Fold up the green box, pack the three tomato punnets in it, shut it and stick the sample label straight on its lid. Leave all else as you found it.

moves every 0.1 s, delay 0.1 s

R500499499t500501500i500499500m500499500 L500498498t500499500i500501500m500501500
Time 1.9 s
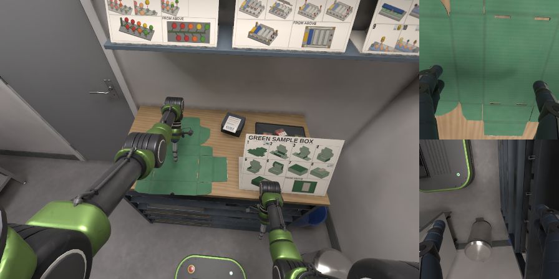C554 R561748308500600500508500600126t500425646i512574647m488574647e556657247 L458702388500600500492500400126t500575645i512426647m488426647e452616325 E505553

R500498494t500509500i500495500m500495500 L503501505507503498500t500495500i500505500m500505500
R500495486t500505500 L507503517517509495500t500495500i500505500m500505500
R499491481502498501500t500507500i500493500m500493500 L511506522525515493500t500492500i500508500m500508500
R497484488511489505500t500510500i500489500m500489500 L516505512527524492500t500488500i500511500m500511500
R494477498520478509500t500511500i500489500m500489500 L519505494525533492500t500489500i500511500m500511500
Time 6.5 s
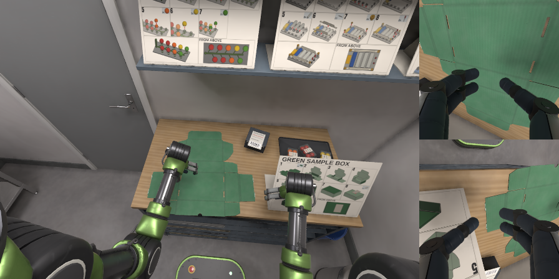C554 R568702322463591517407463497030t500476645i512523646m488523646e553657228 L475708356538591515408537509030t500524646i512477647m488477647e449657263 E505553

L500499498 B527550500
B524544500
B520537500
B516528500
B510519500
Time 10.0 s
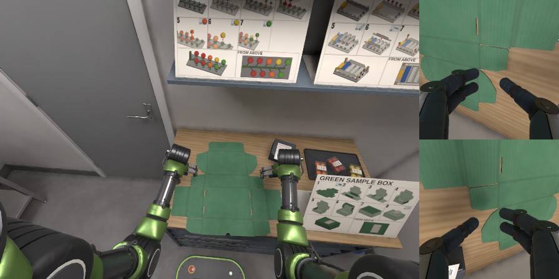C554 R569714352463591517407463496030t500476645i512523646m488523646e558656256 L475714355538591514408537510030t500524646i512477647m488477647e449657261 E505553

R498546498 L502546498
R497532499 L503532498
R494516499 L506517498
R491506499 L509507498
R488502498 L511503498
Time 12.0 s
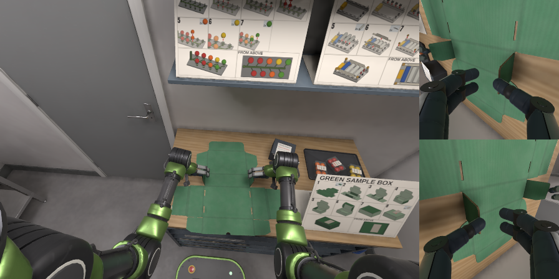C554 R554714353440578516420440492020t500486642i512523646m488523646e558656257 L491714355562578512422560514020t500514642i512477647m488477647e450657263 E505553

R470520499500502492500t500502500i500491498m500491498 L529520497500498508500t500504502i500502499m500502499
R472526499500500499500t500495503i500497500m500497500 L527527497500500501500t500500501i500505498m500506498
R476530499500499504500t500494503i500501500m500501500 L523532497499501496500t500496500i500510497m500510497
R480530500500499506500t500501501i500498500m500498500 L519529499500501494500t500491497i500510497m500510497
R486528499t500510497i500492498m500492498 L513527498t500485493i500513495m500513495
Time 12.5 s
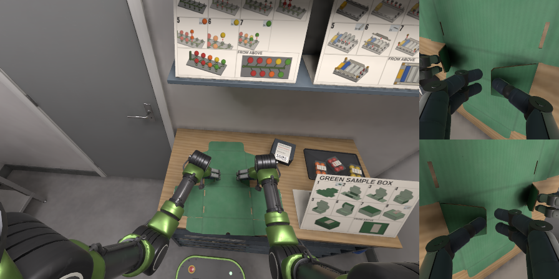C554 R539722353446583517416447493014t500486644i512517646m488517646e555656257 L506722354555583512416553513011t500512643i512484645m488484645e454655267 E505553

R491524499t500516493i500486495m500486495 L508523498t500488494i500511496m500511496
R495516499t500514493i500487495m500487495 L505516498t500494498i500506499m500506499
R498507499t500508497i500493498m500493498 L501508499t500499501i500502500m500502500
R504491499500500499500t500499501i500499500m500499500 L496491499t500503502i500499501m500499501
R510476498500500497500t500490505i500507503m500507503 L489476499500500502500t500511505i500493503m500493503
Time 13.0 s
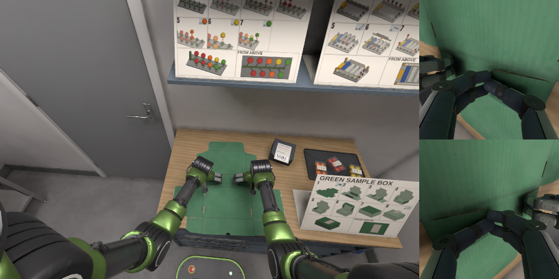C554 R535731353443581516418444493000t500499639i512506642m488506642e554656258 L509731354558581512418556513000t500501639i512494643m488494643e455655269 E505553

R518468498500501493500t500481506i500513504m500513504 L481468499500499507500t500518506i500487504m500487504
R524469498500502488500t500485505i500510503m500510503 L475470500501498513500i500491503m500491503
R529478498499504482500t500488503i500506502m500506502 L470479500501496519500t500512503i500494501m500494501
R532489498499504478500t500502501i500496500m500496500 L467489501501496522500t500499501i500504500m500504500
R531499499499504478500 L469498502501496522500t500495500
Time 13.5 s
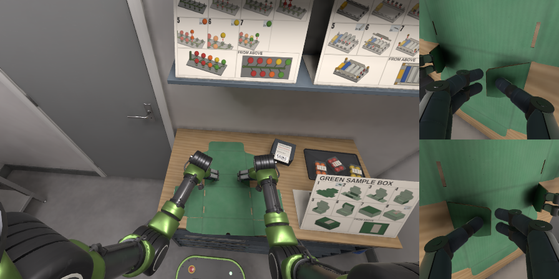C554 R543721353454587517411454495018t500482645i512517646m488517646e555656256 L501721354547587514412545512019t500519646i512483646m488483646e454656266 E505553

R526505500500503480500t500506500i500495500m500495500 L474505502501497520500
R516506500500502487500t500506500i500495500m500495500 L484506501500498513500t500494499i500504500m500505500
R508503499500501493500t500506500i500495500m500495500 L492503500t500494500i500504500m500504500
Rt500506500i500495500m500495500 Li500504500m500505500
Rt500506500i500495500m500495500 Lt500495500i500504500m500505500
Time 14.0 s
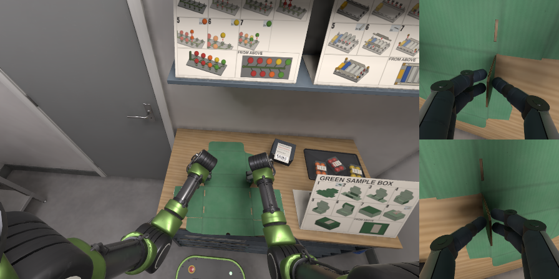C554 R553722352477596518403477499004t500489646i512510647m488510647e554656256 L491722355524596516403523508006t500512645i512489646m488489646e456655268 E505553

Rt500502499i500499500m500499500 Lt500495500i500504500m500505500
Rt500510494i500493496m500493496 Lt500499500i500505500m500500499
R499500499t500519488i500486492m500486492 Lt500494497i500504498m500504498
Rt500524485i500481490m500481490 Lt500485492i500510495m500512495
Rt500522487m500482491 Lt500477486i500516491m500518491
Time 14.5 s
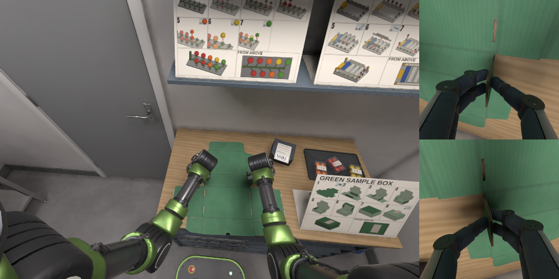C554 R553722352478596518402478500000t500493645i512508646m488507646e554656256 L491722355524596516403523508000t500509646i512492647m488492646e456655268 E505553

Lt500476485i500518490m500519490
Lt500477486m500519490
Lt500478487i500518491
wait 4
R500499498 L499499498
hold
hold
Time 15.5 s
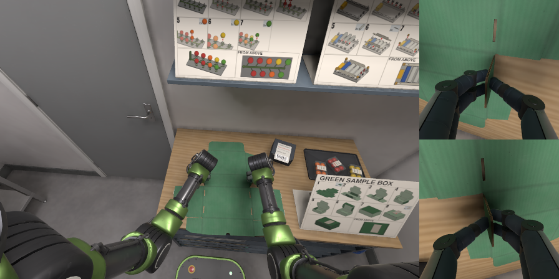C554 R553722352478596518402478499000t500493644i512507646m488507646e554656256 L491722355524596516403523508000t500507644i512493646m488493646e456655268 E505553

hold
R488499493500502500500 L489499496500501500500
R477499487500503500500 L478499493500502500500
R469499482500504500500 L470500490500504500500
R469499481500504500500t500516492i500486493m500486493 L469500489500504500500t500483491i500514493m500515493
R478499486t500505498i500495498m500495498 L478499492t500494497i500505498m500505498
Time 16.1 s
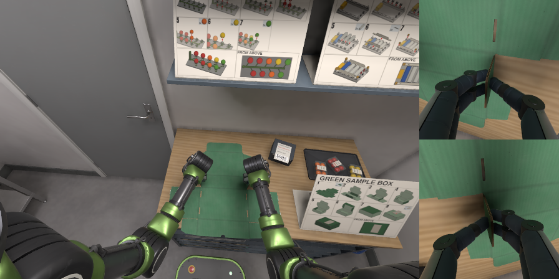C554 R547722349479596518402478502000t500493644i512507646m488507646e553657253 L485722353524596515403523510000t500507644i512493646m488493646e453656264 E505553

Rt500499500i500501500m500501500 Lt500501500i500499500m500499500
R496499498t500498500i500502500m500502500 Lt500502500i500498500m500498500
Rt500497500i500503500m500503500 Lt500503500i500497500m500497500
Rt500497500i500504500m500504500 Lt500503500i500496500m500496500
Rt500492500i500507500m500507500 Lt500508500i500493500m500493500
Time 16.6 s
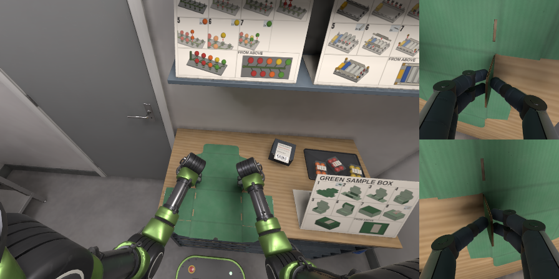C554 R542722346479596519403478505002t500490645i512510646m488510646e553657252 L480722351524596514403523512002t500510645i512490646m488491646e451657261 E505553

hold
Lm500495500
hold
R500498499t500495501i500505501m500505501 L499497499t500505500i500495500m500495500
R501485499t500494500i500505500m500506500 L500485499i500494500m500494500
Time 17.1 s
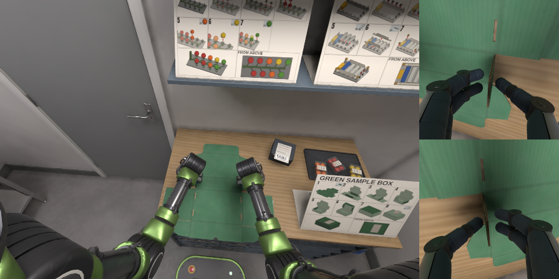C554 R542722346479596519403478505017t500483645i512517646m488516646e553657252 L480722351524596515403523512017t500518645i512484646m488484646e451657261 E505553

R504472497t500495500i500505500m500505500 L496473498t500504500
R520468487500500501500t500497500m500504500 L478468491t500503500i500496500
R538473475499500501500t500497500i500503500m500503500 L457473483499500499500t500503500i500497500m500497500
R551484463499500502500 L443483473499501498500
R555493456499500502500t500498500i500503500m500502500 L438493466499501498500t500503500i500498500m500498500
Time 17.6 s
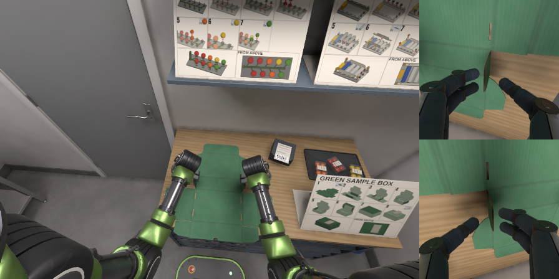C554 R548713342478596518403477505029t500476645i512522646m488523647e554657247 L474713349525596514403523512029t500524645i512477646m488477647e448657257 E505553

R553504451499499502500 L439504461499500498500
R550514450498499502500t500498500i500502500m500502500 L443514460498500499500i500498500m500498500
R543528454 L450528462498500499500
R534537461499500501500i500501500 L460537468498500499500
R521531474 L474531478499500499500
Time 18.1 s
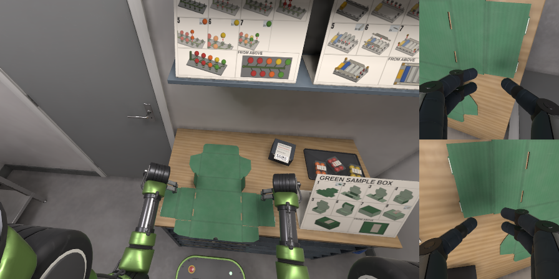C553 R570715324474595516404473504035t500473645i512525647m488525647e554658230 L449715335528595512404527512035t500526645i512475646m488475647e445658240 E505553

R510517487
hold
L499501499
R500500499500500500500
hold
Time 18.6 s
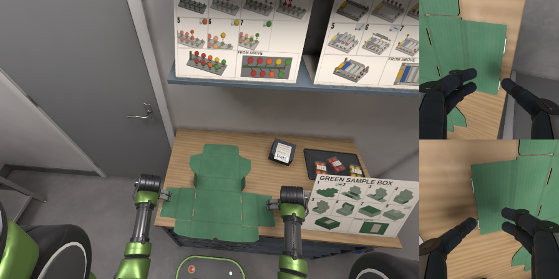C554 R575723317474595516404473504036t500473645i512526647m488526647e552657226 L442723329529595511405528512035t500527645i512474646m488474647e446657235 E505553

hold
R499511499 L501511499
R498522499 L503522499
R496526499 L504526498
R495522500 L504522499
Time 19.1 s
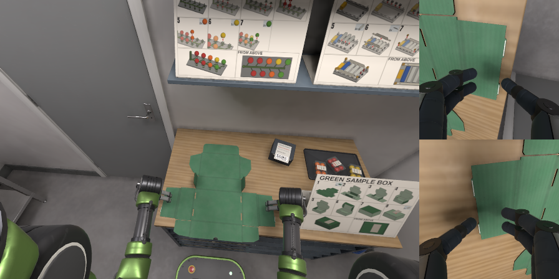C554 R575728317474595516404473504036t500473645i512526647m488526647e552657226 L443728329529595511405528512035t500527645i512474646m488474647e446657235 E505553

R493513500 L506514498
R491506500 L509506498
R489502499 L512502497t500501501
R488501499t500500501 L512501497
R491499499500500501500 L509499498500500499500t500502501
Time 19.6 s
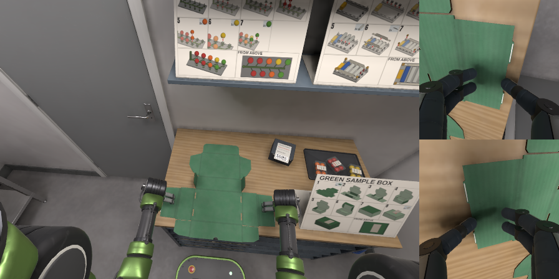C553 R572732318474595516404473504036t500473645i512526647m488526647e553657227 L446732329528595511404527512035t500526645i512474646m488474647e445657236 E505553

R494497499500500503500 L505497498499501497500
R497493499500499509500 L502493498499501492500
R499489498500498514500 L500489499498502486500t500497500
R500482499501498519500t500506499 L500483499498502481500t500495500
R499477498502497522500t500508499 L501477499498503478500t500492499
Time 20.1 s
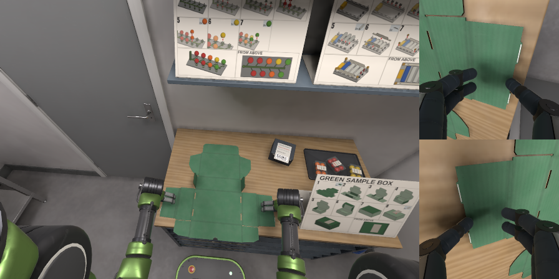C554 R570730318467593516406467504041t500468647i512526647m488526647e552657226 L447730328535593510407533513042t500533646i512474646m488474647e445657235 E505553

R496475498502497523500t500510498 L504474498499503477500t500490499
R492474499503496523500t500512498 L508474498499504476500t500487498
R486476500502497521500t500515497 L514475497499503479500t500484497
R481478501502497518500t500517497 L519479497498503482500t500482497
R478485501t500519496 L522485497t500479496
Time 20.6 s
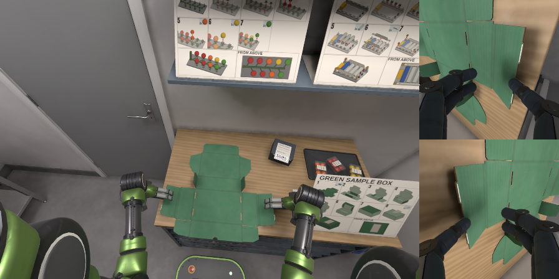C553 R569718318440578517420439499043t500465646i512526647m488526647e552658231 L449718329562578506422561516045t500536646i512474646m488474647e447657239 E505553

R480493500t500516497 L520493497t500481497
R499502498499500500500t500507499 L502503497499500500500
R520506495499501494500t500500501 L480507498501499505500t500499501
R532503489t500492503 L467503494501499506500t500508502
R528498485500503497500t500490503 L470496490500499504500t500508502i500503500m500503500
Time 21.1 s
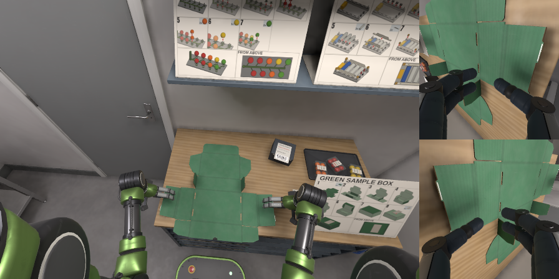C554 R568716317438577516422437498026t500483643i512526647m488526647e551657230 L449716328564576505424563516025t500516643i512474646m488474647e447657238 E505553

R499495494499513501500 L499485495495500502500
R468496508498524505500 L532478503491500501500t500500501i500503500m500504500
R448498514497532507500t500498500 L559482509487500501500t500499500i500501500m500501500
R442500513497535508500 L572491509486500500500t500493498i500505499m500505499
R442501505496535507500 L577502507485500500500t500496500i500504500m500505500
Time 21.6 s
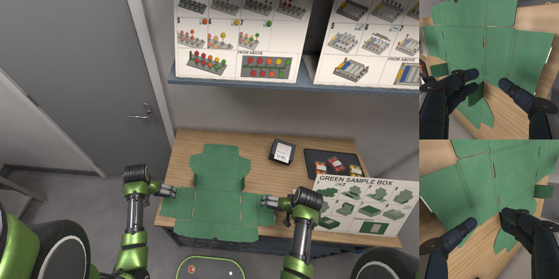C553 R564715318441575528426435517035t500474646i512526647m488526647e550657226 L454711328562578499422562510028t500522645i512477646m488478647e446658241 E505553

R444502497495534507500 L579508505485500500500t500497501i500504500
R446504485494533506500 L579513503485500500500t500498502i500503501m500504501
R447505476493531504500 L578518502485500500500t500497500i500504500m500505500
R448507466493528502500 L577523501485500500500t500495500i500504500m500505500
R449507458493524500500 L575528501485500500500t500495500i500505500m500506500
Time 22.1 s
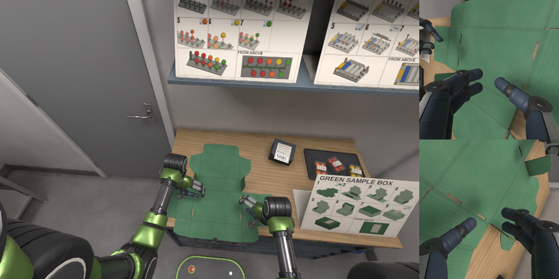C554 R538717316457575550452434557036t500473646i512526647m488526647e555654213 L490716330561577480421562495015t500516645i512483647m488485647e447658256 E505553

R450508449493519499500 L573533500485500500500t500495500i500505500m500505500
R451508443493515497500 L567535498486499500500t500495500i500505500m500505500
R452508439495510496500 L546526497490499500500t500495500i500505500m500506500
R454506440497506496500 L524514498t500495500i500505500m500505500
R466504454498503497500 Lt500496500i500505500m500505500
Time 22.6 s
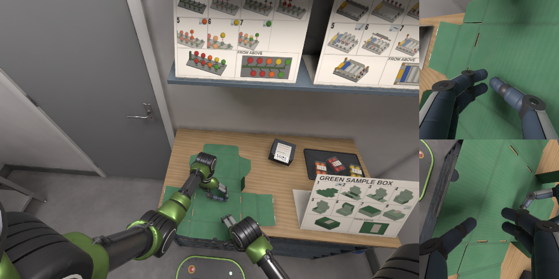C554 R517720294474581553465441573036t500473646i512526647m488526647e574651208 L516728330561572466421559483000t500509646i512490647m488492647e459652277 E505553

Li500505500
R492501489 Lt500495498i500504499m500505498
R497500496 Lt500488494i500509496m500510495
Lt500483491i500512494m500513493
Lt500479488i500516492m500517491
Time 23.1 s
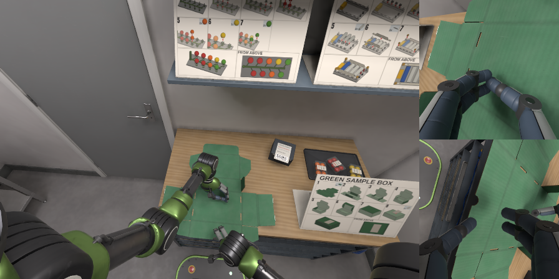C554 R511721285476582552466443574036t500473646i512526647m488526647e584650215 L518729330561571466421559483000t500503644i512496646m488497646e461651279 E505553

Lt500480488i500515492m500517491
Lt500484491i500512494m500514493
Lt500487493i500511495m500513494
Lt500487492
Lt500488493i500510495m500512494
Lt500489493i500509495m500511494
Li500510495
Lt500486492i500511494m500513493
Lt500482489i500515492m500516491
Lt500481488m500517491
Lm500516491
Lt500483489
Lt500482489m500516491
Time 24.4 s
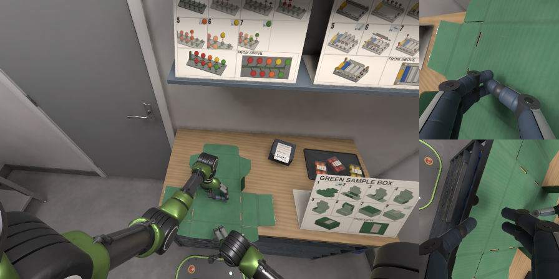C554 R511721285476582552466443575036t500473646i512526647m488526647e583650215 L517729330561571466421559483000t500500643i512497645m488498645e460651279 E505553

Li500515492m500517491
hold
R498511500 L499504499m500516491
R498527500 L498511499
R498537501 L498518499
R499538502 L498522499
R500527512 L499518499
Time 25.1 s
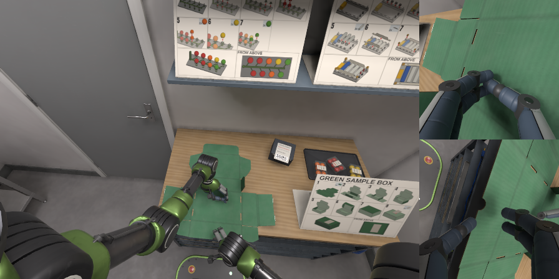C554 R510730286476582552466443574036t500473646i512526647m488526647e582651217 L517733330561571465422559483000t500500642i512497645m488498645e461651280 E505553

R502515523t500501500i500499500m500499500 L499515499t500484491i500513493m500516493
R502500526 L500514499500500501500t500489494i500510495m500515495
R503490518 Lt500493497i500507497m500513497
R502480511 Lt500497499i500504498m500510498
R502472509t500501499i500499500m500499500 Lt500501501i500502500m500507500
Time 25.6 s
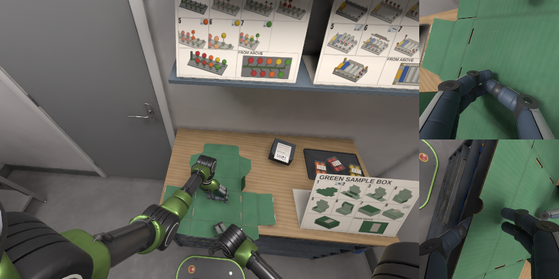C553 R511733293476582552465443574037t500471646i512525647m488525647e576653219 L517734332563570466423561484000t500499643i512496646m488494645e462651283 E505553

R502468514t500505499i500498500m500498500 Li500502499m500508499
R503468520t500513496i500493498m500493498
R504473528t500520494i500488497m500488497
R505479535t500525491i500484495m500484495
R506488540t500519493i500490497m500490497
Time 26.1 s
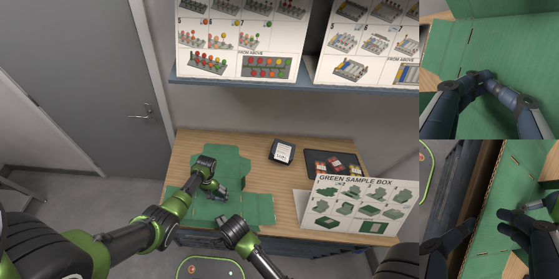C553 R512722300476582552466443574022t500478644i512517644m488516644e574654218 L517734332563570467423562484000t500500644i512495646m488493646e461651282 E505553

R506497541t500515493i500493497m500493497
R506507537503500501500t500507497i500498499m500499500
R506513532507500503500t500509497i500495498m500498499
R505517525510500504500t500506498i500498499m500498499
R505518518510500504500t500509498i500494499m500493498
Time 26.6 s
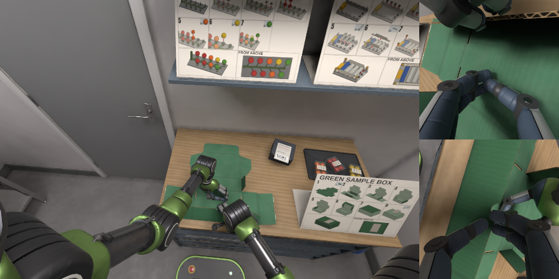C553 R514723314474579555467439572000t500492639i512508642m488510642e566656223 L517734332563570467423562484000t500500643i512495646m488492646e462651282 E505553

R504515512508500503500t500504501i500497501m500496500
Rt500499503i500499501m500498501
R500501504499500499500t500493505i500504502m500500501
R498490498493501497500t500490506i500506503m500502502
R497484491490500496500t500489506i500507503m500503502
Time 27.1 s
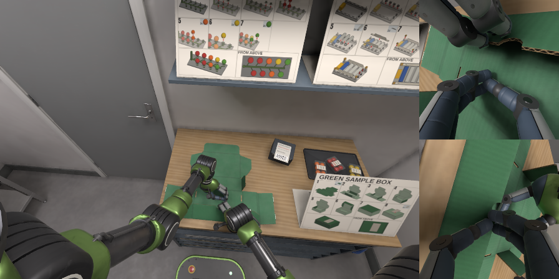C553 R515725317472575561468433567000t500496638i512508643m488510644e566656222 L517734333563570467423562484000t500500643i512495646m488492646e462650283 E505553

R496482483490500496500t500489506i500506503m500505502
R496485475493500497500t500485504i500511501m500510501 L503499496
R496489471t500493503i500505501m500505501 L503482497
R501485471t500491502i500506501m500506501 L495462500504500501500t500501500i500501499m500507498
R508476472499500500500t500494501 L483444506513500500500t500506501i500497500m500499499
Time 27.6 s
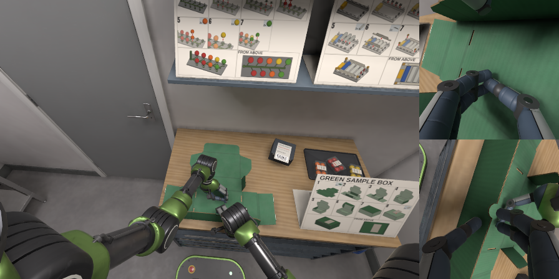C554 R513719306476582553466442574022t500480645i512519646m488519646e568655219 L517731330562571466422560483000t500501644i512495646m488495647e461651279 E505553

R520474473499502499500t500493500i500504500m500504500 L469442503519493500500t500510501i500494501m500494500
R538483477498508498500t500498500 L459450492520478501500t500513501i500490501m500490500
R553494481497513497500i500503500m500503500 L452462482518464502500t500509501i500494501m500493501
R562501484496518496500 L447471474513455503500t500508500i500493500m500492500
R565503484496521496500t500500499i500502500m500502500 L443478469509451504500t500507500i500494500m500494500
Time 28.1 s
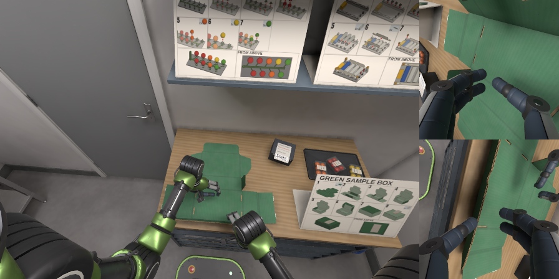C554 R527712297482584552472445579032t500474646i512523647m488523647e573651208 L503711330564577502425563478009t500514645i512487647m488487647e449657256 E505553

R565504483496524496500 L440485464505449504500t500506500i500494500m500494500
R555504485496522497500 L438493459501448506500t500506500i500493500m500494500
R535503490497515498500 L438501453498449507500m500495500
L440510448495451509500t500506500i500494500m500494500
L443518444494454511500
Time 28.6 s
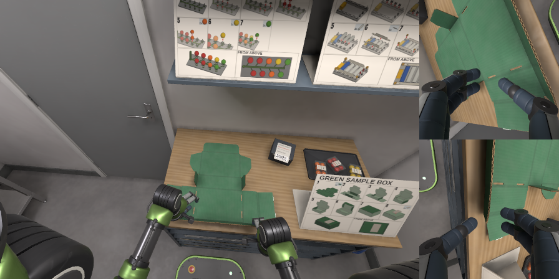C553 R549713292500587550493450587033t500474645i512525647m488525647e563647195 L477707315537581545454559434027t500523645i512478647m488479646e436654223 E505553

L454520451494462511500
L472514469496477508500
hold
L496502497
hold
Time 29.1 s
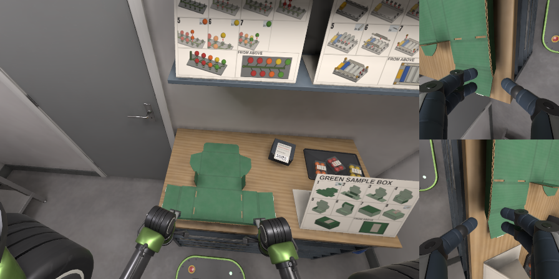C553 R550713292501587550494451587034t500474645i512525647m488525647e563647195 L462713300508586550479550416034t500526645i512475647m488475647e429647208 E505553

R500500500
hold
hold
hold
L501501500
hold
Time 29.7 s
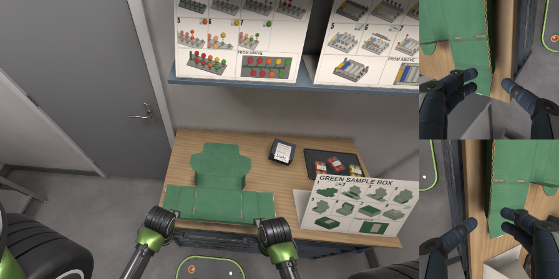C553 R550713291501587550494451587034t500474645i512525647m488525647e563647195 L462713300508586550478550416034t500526645i512475647m488475647e429647207 E505553

hold
hold
R502511505501500500500t500502500i500498500m500498500 L501511505501499500500t500497500i500502500m500502500
R503523510502500500500t500503499i500497499m500497499 L503523509i500503499m500503499
R505532514503500500500t500502500i500496500m500497500 L504531512502499500500t500489497i500509498m500509498
R505532515503499500500t500503499i500497499m500497499 L504531513503500500500t500496500i500505500m500505500
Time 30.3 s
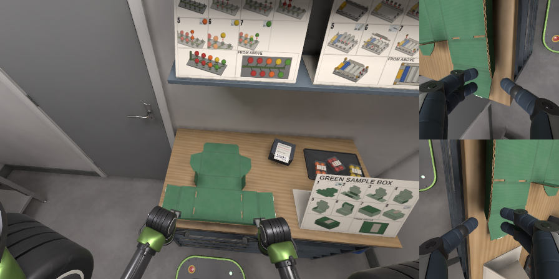C553 R551716293501586550494450586031t500476645i512524647m488523646e562647196 L462717301508586550479551416031t500525645i512476646m488476646e429648209 E505553

R504522513t500510497i500492498m500492498 L503522511t500497501
R502510510501499499500t500503501i500496500m500496500 L502510510t500499502i500503501m500502501
R500500511501495498500t500501502i500497501 L502501511501505501500t500497501i500504501m500504501
R499496515502487496500t500500502i500498501m500498501 L503496515502513503500t500495500i500505500m500504500
R497493521504468491500t500503501i500496501m500497501 L507493521505532507500t500495500i500505500m500505500
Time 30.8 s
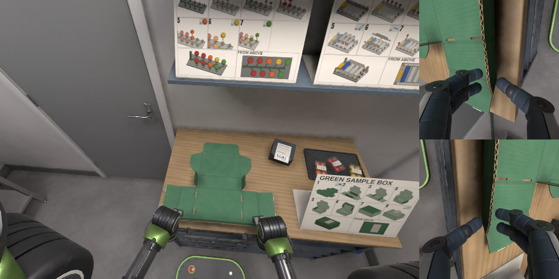C553 R552724298501585553492447585020t500481645i512517646m488518646e560649200 L463725306508585553478553418018t500518646i512483647m488483647e431650213 E505553

R493491527506450487500t500505500i500495500m500496500 L511491525508550512500t500495500i500506500m500505500
R488491528507438485500t500505500i500495500m500496500 L517491525510562514500t500495500i500505500m500505500
R482492526506433484500t500506500i500495500m500495500 L522492523509567514500t500494500i500505500m500505500
R477494522504431484500t500501500i500499500 L527494517507569515500t500499499i500501499m500505500
R472495517502431483500t500500499i500500499m500496500 L530495512505569517500t500500499m500505500
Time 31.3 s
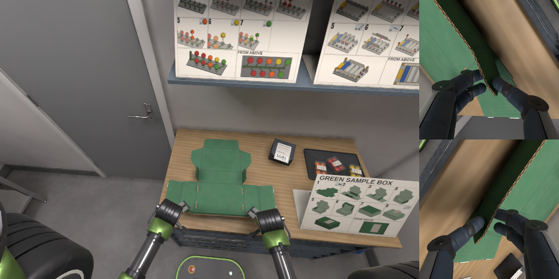C553 R548721309477582552433448553011t500485646i512513647m488513646e560652205 L469721316531582548425552459007t500513646i512487648m488490647e433652218 E505553

R469497511500431483500m500495500 L533498505503569518500t500495498i500505498m500502499
R467499505499431482500m500495500 L534499500502569518500t500484494i500512496m500508496
R466501499498431482500m500495500 L533501493500569518500t500476488i500518492m500514492
R466503492497433483500t500507497i500497499m500497498 L531503488500568517500t500477488i500516492m500518490
R469506485497439484500t500515494i500491497m500492496 L528505481500561516500t500477487i500516492m500521488
